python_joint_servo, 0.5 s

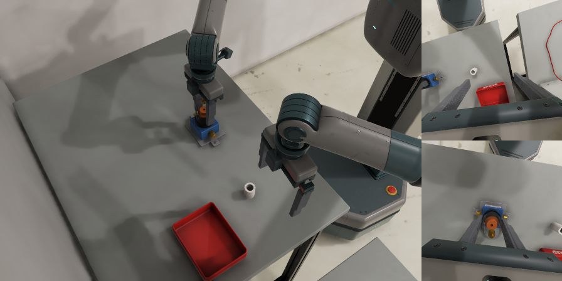R joints 97 17 -100 73 -82 84 48, 711 -79 85, 0 0 -100, -12 99 0, 54. L joints 101 38 -87 81 -83 101 -137, 688 280 212, 0 0 -100, 0 100 0, 128. Torso joints 680. Camera 1019 608 1041, -24 -51 -82, -90 44 0
right.servo_j([1.688, 0.301, -1.751, 1.278, -1.425, 1.462, 0.838])
right.gripper.move(0.054)
left.servo_j([1.761, 0.671, -1.513, 1.406, -1.452, 1.765, -2.390])
left.gripper.move(0.128)
torso.move(0.680)

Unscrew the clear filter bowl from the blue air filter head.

right.servo_j([1.666, 0.299, -1.711, 1.267, -1.453, 1.489, -0.459])
right.gripper.move(0.043)
left.servo_j([1.762, 0.670, -1.513, 1.402, -1.452, 1.767, -2.392])
torso.move(0.679)
